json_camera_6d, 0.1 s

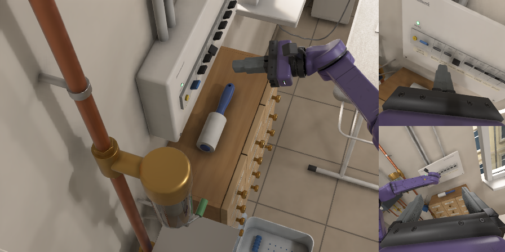R 608 -156 1039, -96 -15 24, 28 -67 68, 94. L 114 -138 1154, -94 2 34, 11 -93 36, 0. Camera 2233, -6 -52 -85
{"right": {"position": [0.608, -0.156, 1.039], "rotation": [-0.060, -0.723, -0.688, 0.281, -0.674, 0.683], "gripper": 0.094}, "left": {"position": [0.114, -0.138, 1.154], "rotation": [-0.328, -0.370, -0.869, 0.107, -0.929, 0.355], "gripper": 0.000}}

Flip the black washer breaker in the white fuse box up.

{"right": {"position": [0.608, -0.156, 1.039], "rotation": [-0.060, -0.723, -0.688, 0.281, -0.674, 0.683], "gripper": 0.094}, "left": {"position": [0.115, -0.152, 1.172], "rotation": [-0.267, -0.498, -0.825, 0.275, -0.860, 0.430], "gripper": 0.000}}
